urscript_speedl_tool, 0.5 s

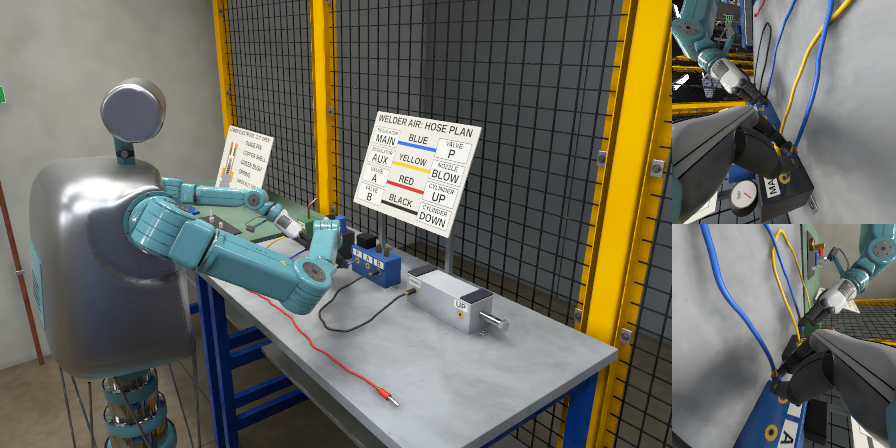R 5 634 1427, 55 75 37, -57 1 82, 2, tips 15 35 124, 16 59 125, 7 45 63. L -104 636 1578, 55 74 38, -57 0 82, 1, tips 16 -35 124, 16 -59 125, 7 -45 63. Base. Camera 1534, -1 34 94, 100 2 0

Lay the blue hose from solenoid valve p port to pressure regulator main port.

speedl(in_tool([-0.021, 0.004, 0.015, -0.01, 0.06, 0.01]), a=5) # right
rq_move(255) # right
set_thumb([0.000, 0.000, 0.000]) # right
set_index([0.000, 0.000, 0.000]) # right
set_middle([0.000, 0.000, 0.000]) # right
speedl(in_tool([-0.022, -0.004, 0.014, 0.01, 0.05, 0.00]), a=5) # left
rq_move(255) # left
set_thumb([-0.003, 0.000, 0.000]) # left
set_index([0.000, 0.000, 0.000]) # left
set_middle([0.000, 0.000, 0.000]) # left
set_base([0.000, 0.000, 0.000])
